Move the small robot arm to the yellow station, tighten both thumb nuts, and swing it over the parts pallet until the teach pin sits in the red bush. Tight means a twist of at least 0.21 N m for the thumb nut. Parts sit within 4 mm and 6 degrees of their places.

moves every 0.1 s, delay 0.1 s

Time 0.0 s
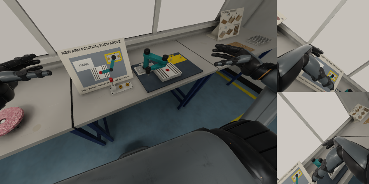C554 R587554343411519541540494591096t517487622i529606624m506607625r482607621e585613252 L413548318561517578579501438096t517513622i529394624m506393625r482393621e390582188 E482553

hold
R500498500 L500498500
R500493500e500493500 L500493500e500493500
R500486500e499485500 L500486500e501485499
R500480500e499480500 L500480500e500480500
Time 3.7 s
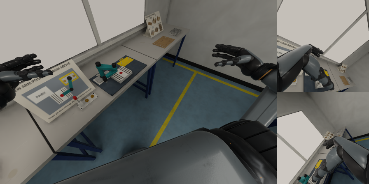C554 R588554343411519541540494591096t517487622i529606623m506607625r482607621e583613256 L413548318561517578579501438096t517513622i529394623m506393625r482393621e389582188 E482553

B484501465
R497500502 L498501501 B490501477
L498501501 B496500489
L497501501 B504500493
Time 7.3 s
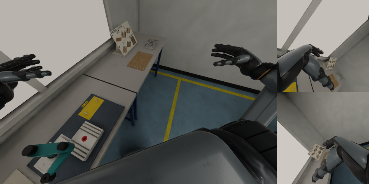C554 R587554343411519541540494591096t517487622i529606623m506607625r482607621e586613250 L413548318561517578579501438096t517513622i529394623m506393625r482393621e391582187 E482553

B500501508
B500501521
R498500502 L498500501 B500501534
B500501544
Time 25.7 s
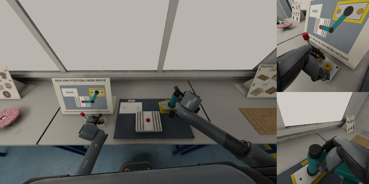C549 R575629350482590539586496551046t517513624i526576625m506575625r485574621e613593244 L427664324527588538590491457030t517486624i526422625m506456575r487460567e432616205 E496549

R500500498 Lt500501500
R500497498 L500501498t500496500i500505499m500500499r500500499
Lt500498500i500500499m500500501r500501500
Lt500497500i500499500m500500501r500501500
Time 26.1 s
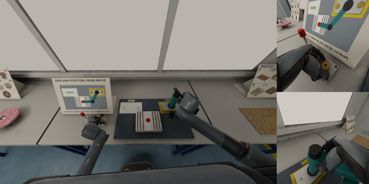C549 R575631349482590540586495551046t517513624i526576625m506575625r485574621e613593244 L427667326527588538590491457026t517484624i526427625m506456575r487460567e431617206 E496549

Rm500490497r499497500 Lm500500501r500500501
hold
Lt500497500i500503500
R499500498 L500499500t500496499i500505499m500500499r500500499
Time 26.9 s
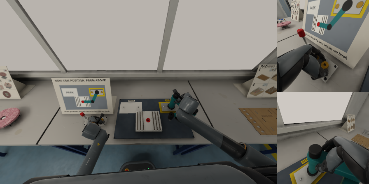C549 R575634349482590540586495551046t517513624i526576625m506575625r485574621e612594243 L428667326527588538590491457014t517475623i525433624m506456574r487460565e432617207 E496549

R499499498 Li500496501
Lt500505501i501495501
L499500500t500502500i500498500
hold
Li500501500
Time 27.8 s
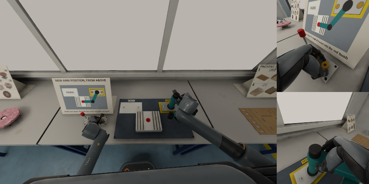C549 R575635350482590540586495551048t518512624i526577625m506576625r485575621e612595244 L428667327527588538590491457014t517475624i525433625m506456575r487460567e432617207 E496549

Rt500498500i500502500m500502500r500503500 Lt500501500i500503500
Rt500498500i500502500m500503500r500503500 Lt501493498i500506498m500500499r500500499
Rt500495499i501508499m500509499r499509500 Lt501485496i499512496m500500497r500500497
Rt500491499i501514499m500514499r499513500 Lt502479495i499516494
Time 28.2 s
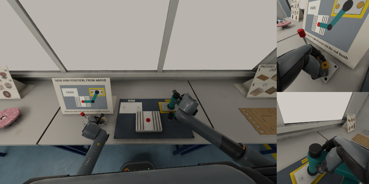C549 R575635350482590540586495551054t518509624i527580625m506579625r485578621e612595243 L428667327527588538590491457013t517475623i525435625m506456575r487460567e432617207 E496549

Rr499512500 Lt502481495m500500497r500500497
Rt499495500i501506500m500506500 Li499517494m500500497r500500497
Rt499499500 Lm500500497r500500497
Ri500499500 Lt504482495m500500497r500500497
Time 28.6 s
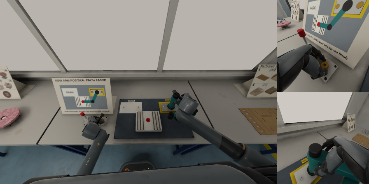C549 R575635350482590540586495551074t517501623i528593624m506592624r483591621e612595243 L428667327527588538590491457011t515473623i525436625m506456571r487460563e432617207 E496549

R500494500i500499500e503496502 Lm500500497r500500497
R499483499e504493503
R495472499e503494506 L500497500m500500497r500499497
R489463498e502497511 L500492500
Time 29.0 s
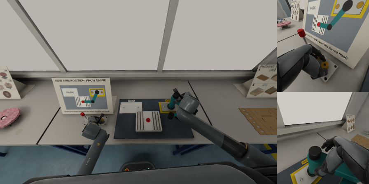C549 R575632350482590540586495550073t517502623i528592624m506591624r483591621e613594244 L428667327527588538590491457011t515473623i525436625m506456568r487460560e432617207 E496549

R486463497e500499513 L499485498m500500497
R487472497e499500512 L499480496r500499499
R492483498 L500479495
R497493499 L501482496t505482495m500499499r500499499
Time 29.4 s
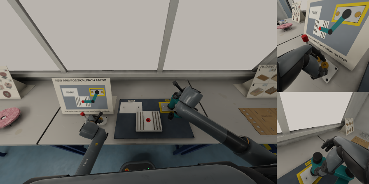C549 R569616349482590540586495551073t517502623i528592624m506591624r483591621e613593249 L428660326527588539590491457011t515473623i525436625m506456564r487458557e432616206 E496549

L501488497
L500495499
hold
hold
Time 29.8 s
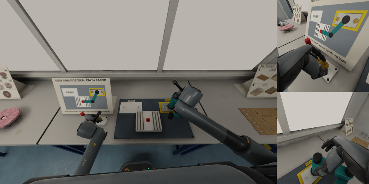C549 R569616348482590540586495551073t517502623i528592624m506591624r483591621e613593250 L428656324527588538590491457011t516473623i525436625m506455564r486458556e431616205 E496549

L500499500
hold
hold
R501501501 L501500501
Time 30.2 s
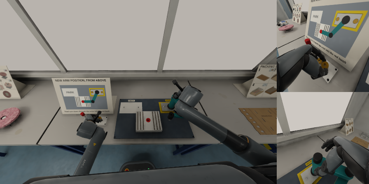C549 R569616348482590540586495551073t517502623i528592624m506591624r483591621e613593250 L428656325527588538590491457011t516473623i525436625m506455564r486458556e431616205 E496549

L501500501
hold
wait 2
Rt500499501i500502501m500495499r500499500
Rt500494501i500506501m500475491r501484497
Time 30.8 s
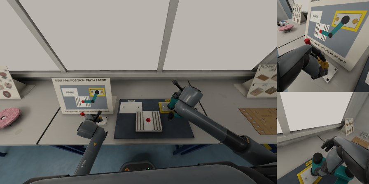C549 R569616349482590540586495551073t517502623i528592624m506591624r483591621e613593250 L428656325527588538590491457011t516473623i525436625m506455564r486458556e432616205 E496549

Rt500489499i501509500m500460474r503459480
Rt501488498i501510499m500461458r503452456
Rt501491498i501508499m500476464r502467451
Rr500487468
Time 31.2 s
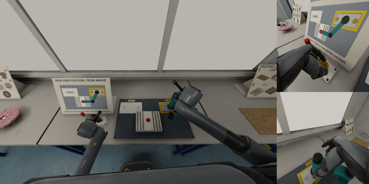C549 R569616349482590540586495551068t517492623i529601625m506553600r487552602e613593250 L428656325527588538590491457011t516473623i525436625m506455564r486458556e432616205 E496549

Rm500497493
Rm500499494r500500495
R498500500t500502501i500497501 L500499499
R489502498500496501500t499508502i499492501 L496499491
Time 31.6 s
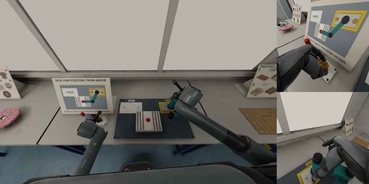C549 R569616349482590540586495551070t517487622i529604624m506543578r487539570e613593250 L428656325527588538590491457011t516473623i525436625m506455564r486458556e432616205 E496549

R477505496499491502500t500511502i499489501 L490499481
R463508492499485502500t500511501i499490500e498502503 L483499468e493483468
R451510491499480503500t500512500e497502505 L475499460e490475460
R444512490498478504500t500510500i500495499e494505508 L466499461500501500500e487471462
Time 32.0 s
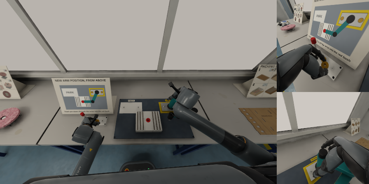C549 R559618347475590536579498562053t517498624i528592626m506543575r487540567e612594250 L424655316527588538590492457011t516473623i525436625m506455564r486458556e430612197 E496549

R442513490498477504500t499511499i499491499e492507511 L457499468500502500500e481471470
R442513491498476504500t500504500i499491500e490508513 L450499482500503500500e472476483
R441513491498476504500t500503500i500497500e488509515 L446499494500503500500e465480496
R441514491498477504500i500499500e486509518 L447499502499503500500
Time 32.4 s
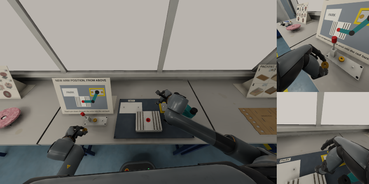C549 R537623343461589524557503582039t517509624i527584625m506543575r487540567e608597256 L408655304528588538589491455011t516473623i525436625m506455564r486458556e421600184 E496549

R440514491498478504500t500506500i499495500m500500499r500500499e482510521 L451499505499504500500
R441514491498481503500t500499500i500498500m500501500e477512522 L463498504
R441514491499484503500t500500499i500498500e471514523 L476498502500501501500
R441515492499488502500t500501500i500501500m500500501e465516522 L488499501
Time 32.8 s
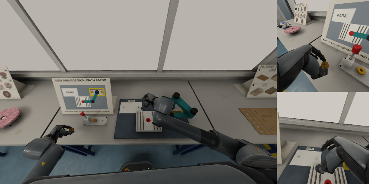C549 R507630338451587504524508597033t517512624i526579625m506543574r487540566e601602264 L385655304530588536586491450011t516473623i525436625m506455564r486458556e407593187 E496549

R441515493500492501500t500502500e459516521
R440515494500494501500e457514519
R440516493500494501500e455512517
R440516493500494500500e454509515
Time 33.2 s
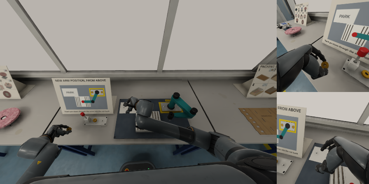C549 R481637335449586497510510599033t517512624i527580625m506544575r487540566e583608274 L382654305530589536586492450011t516473623i525436625m506455564r486458556e405592187 E496549

R440516493500495500500e452506513
R441517494501496500500e451503510 Lt505482495
R442520494501496500500e451501507
R446521494e452499503
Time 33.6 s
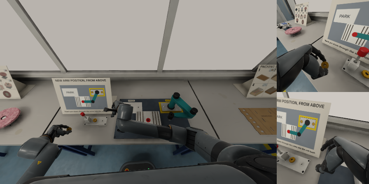C549 R454645332450586493502510600033t517512624i527580625m506544575r487540566e562611280 L382654305529589536586492450011t516473623i525436625m506455564r486458556e405592187 E496549

R451521495500499501500e455497500
R459519495e461495499
R468516496e470492503
R479511498e480492506
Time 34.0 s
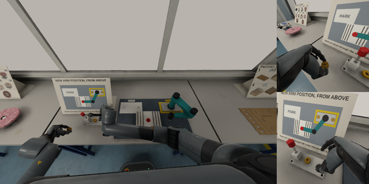C549 R435653330450586491499510600033t517512624i527580625m506544575r487540566e543610281 L382654305529589536586492450011t517473623i525436625m506455564r486458556e405592187 E496549

R488507500e488493505
R495503500e495496503
hold
hold
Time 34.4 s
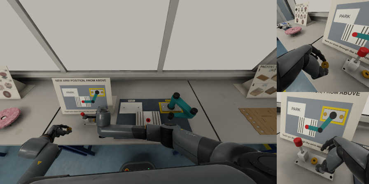C549 R426658330449586491499510600033t517512624i527580625m506544575r487540566e536607283 L382654305529589536586492450011t517473623i525436625m506455564r486458556e405592187 E496549

hold
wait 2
L500501500
hold
hold
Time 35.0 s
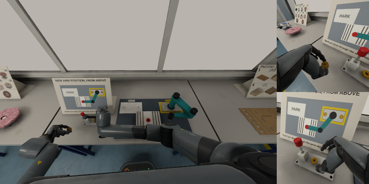C549 R426658329449586491499510600033t517512624i527580625m506544575r487540566e536607283 L382655305529589536586492450011t517473623i525436625m506455564r486458556e405592187 E496549

hold
R495509499t500504500i500495500e494496503
R490517498e488492505
R487521498500501500500t500504500i500495500e483491504
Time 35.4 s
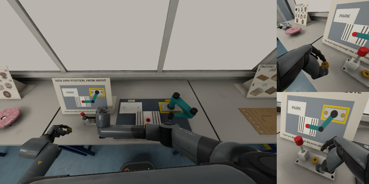C549 R425659329449586491499510600032t517513624i526579625m506544575r487540566e535606284 L382655305529589536586492450011t517473623i525436625m506455564r486458556e405592188 E496549

R487522499t500499500i500498500e481491503
R490516499t500504500i499494499m500500499e485493501
R495509499t500501500i500499500e491495501
R498504499t500503499i500497499
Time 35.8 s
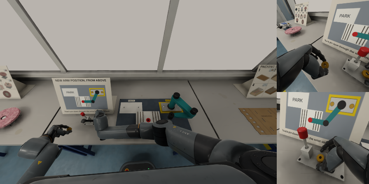C549 R420668329449586492501509600026t517516624i526574625m506544575r487540566e528602285 L382655305530589536586491450011t517473623i525436625m506455564r486458556e405592187 E496549

Rt500501500i500502500
Rm500500501
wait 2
Rt500505500i500496500
hold
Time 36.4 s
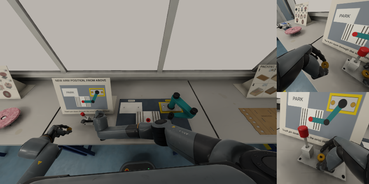C549 R419669329449586492501510600023t517518624i526573625m506544575r487540566e527602285 L382655305530589536586492450011t517473623i525436625m506455564r486458556e405592187 E496549

Rt500505500i500496500
Rt500504500i500496500
Rt500504500i500496500
Rt500504500i500496500
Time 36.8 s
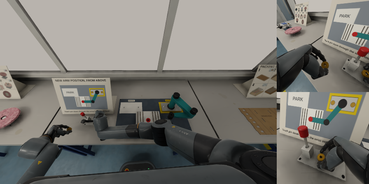C549 R419669329449586492501510600016t517524624i526569625m506544575r487540566e527602285 L382655305529589536586492450011t517473623i525436625m506455564r486458556e405592187 E496549

Rt500504500i500496500
Rt500502499i500498499
Rt500509498i499491498m500500497r500500499
Rt501516496i499485495r500500497
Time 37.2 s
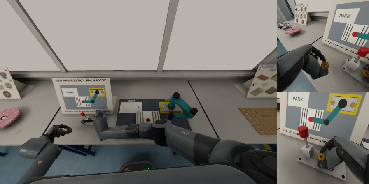C549 R419669329449586492501510600013t517526624i525566625m506544575r487540566e527602285 L382655305529589536586492450011t517473623i525436625m506455564r486458556e405592188 E496549

Rt502518495i499483494m500500497
Rt503519495i499483494m500500497r500500497
R501496501m500500497r500500497
R501489501m500500497e504493511
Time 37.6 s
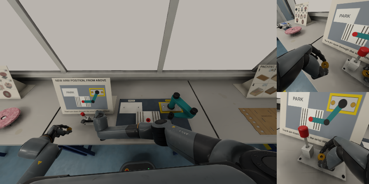C549 R419669329449586492501510600010t516527623i525564624m506544571r487540563e527602285 L382655305530589536586492450011t517473623i525436625m506455564r486458556e405592188 E496549

R505480501m500500497r500500497
R511471503500501500500
R524469508500503500500m500500497r500501497
R541473514500504500500
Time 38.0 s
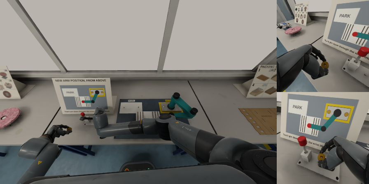C549 R423659330449586493502509600010t515527623i525564624m506544568r487540560e532600290 L382655305530589536586491450011t517473623i525436625m506455564r486458556e405592187 E496549

R552478518499505500500m500500497r500501498e549501513
R555480520499506500500e550498510
R555480520500506500500e549496506 L506499499500502500500
R554480519500505500500t505518495m500501498r500501499e548494503 L517499497500504500500
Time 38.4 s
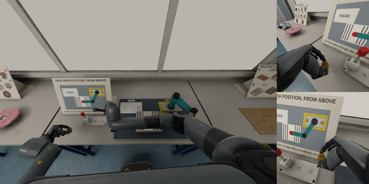C549 R445649338449586497510510599010t515527623i525564624m506544565r487541557e552600295 L382655305530589536586492450011t517473623i525436625m506455564r486458556e405592187 E496549

R554480519500505500500e546492500 L531498495500508500500
R555480519499505500500e545489498 L545497493501511500500
R555481520499504500500e544486497 L555497495501513500500
R555483522498502499500e544482496 L559496501500515499500t503482495
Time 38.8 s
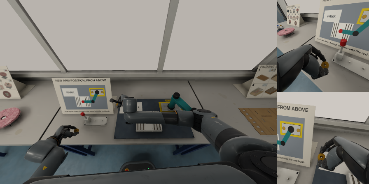C549 R469640346448586501517510598011t516527623i525564624m506545563r487542557e573597295 L398654302534588532578492438011t517473623i525436625m506455564r486458556e407591184 E496549

R555486524496499499500e543476496 L558496510499516499500
R554488526495496499500e541471496 L555496521500516500500
R553490528495494499500e537467497 L552496530500516500500
R554491530494492499500 L549496535500516499500
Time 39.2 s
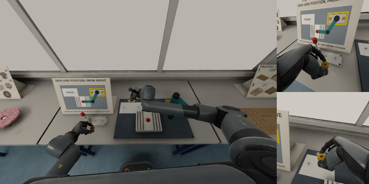C549 R494634357449586494514515598011t516527623i525564624m506545563r487542557e592587293 L424653308540589523562492422011t516473623i525436625m506455564r486458556e406594188 E496549

R554491530493491498500 L548495536500516499500
R554491529494491498500 L548495537500516500500
R554491529494492499500 L548495537500516500500
R554492529493492499500 L549495537500516499500
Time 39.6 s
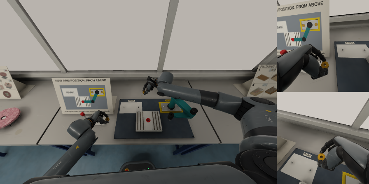C549 R515630367452586482503523597011t516527623i525564624m506545563r487542557e604571292 L443651322544589513544492410011t516473623i525436625m506455564r486458556e401603208 E496549

R554492529493491498500 L550495535500515499500
R555493527494491498500 L551496533500514500500
R556495520496489500500 L553497529500512500500
R558500510499487501500 L556497523500510499500e522510546
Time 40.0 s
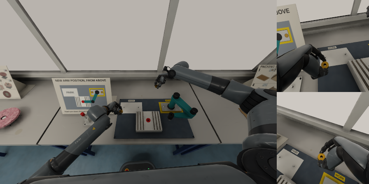C549 R542626380457584466489532594011t516527623i525564624m506545563r487542557e606562293 L468649339546589501519491402011t516473623i525436625m506455564r486458556e404610233 E496549

R559506499503485502500 L558498517500508499500e526509540
R559511489506483504500t505519494r500501500 L559499513501506500500e532508534
R558514483508482505500 L560499511501505500500e536507531
R557515482509482505500 L561499511500505500500e537504530
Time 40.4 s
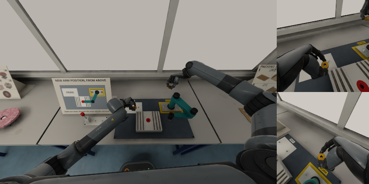C549 R568629378461584462466525590011t516527623i525564624m506545563r486543557e608563290 L494649346546589496508491401011t516473623i525436625m506455564r486458556e415614251 E496549

R553519479508484505500 L560500511500506500500e538501530
R546526475507489504500 L559500512501506499500e538496530
R531533471505496503500 L559502511501505499500e529488537
R513538469503504502500 L558505508500504500500e522478545
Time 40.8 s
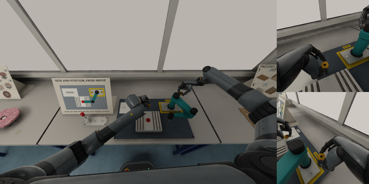C549 R590639368462586465448511584011t517528623i525565624m506545563r486543557e611568284 L521649351546588491499491400011t516473623i525436625m506455564r486458556e432615265 E496549

R499537471501508501500 L551508507500502500500e524478538
R494531479500507500500 L542509507500501499500e530486522
R492523487 L533510505e530493509
R493515493500501500500 L526509503e526495503
